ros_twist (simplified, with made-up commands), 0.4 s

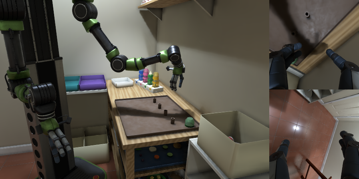R 471 -320 907, 66 -17 -73, 71 -18 68, 126, tips 0 -75 146, 12 74 147, -12 74 147. L 613 476 978, 0 0 -100, 15 99 0, 63, tips 0 40 146, 12 -39 146, -12 -40 146. Base. Camera 994 -642 1350, -51 80 -32, 84 54 0

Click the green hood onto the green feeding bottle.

right_twist: {linear: {x: 0.000, y: 0.000, z: 0.000}, angular: {x: 0.00, y: 0.00, z: 0.00}}
right_gripper: {position: 0.126}
right_thumb: {thumb_x: 0.000, thumb_y: 0.000, thumb_z: 0.000}
right_index: {index_x: 0.000, index_y: 0.000, index_z: 0.000}
right_middle: {middle_x: 0.000, middle_y: 0.000, middle_z: 0.000}
left_twist: {linear: {x: 0.156, y: -0.156, z: -0.022}, angular: {x: 0.01, y: 0.00, z: -0.49}}
left_gripper: {position: 0.063}
left_thumb: {thumb_x: 0.000, thumb_y: 0.000, thumb_z: 0.000}
left_index: {index_x: 0.000, index_y: 0.000, index_z: 0.000}
left_middle: {middle_x: 0.000, middle_y: 0.000, middle_z: 0.000}
cmd_vel: {linear: {x: 0.000, y: 0.000}, angular: {z: 0.000}}
